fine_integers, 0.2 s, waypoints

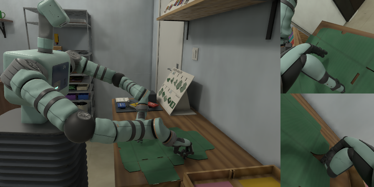R 685 -198 810, 26 3 -97, 96 14 26, 0, tips 18 37 68, 16 34 102, 5 37 63. L 488 -50 831, 0 3 -100, -2 100 3, 81, tips 13 10 103, 18 -88 105, 3 -90 105. Camera 490 -896 1276, 0 96 -27, 100 1 2
68473,-19796,80981,19348,22311,2927,0,1787,3734,6774,1579,3385,10176,489,3663,6253,48769,-4987,83100,311,-31406,-455,8060,1272,1045,10314,1772,-8816,10456,326,-8964,10524

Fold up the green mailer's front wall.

67535,-20277,80791,19361,22342,2883,0,1718,3663,6739,1610,3062,9987,488,3663,6244,48777,-4991,83098,312,-31408,-466,8060,1268,1043,10276,1782,-8968,10444,338,-8914,10509
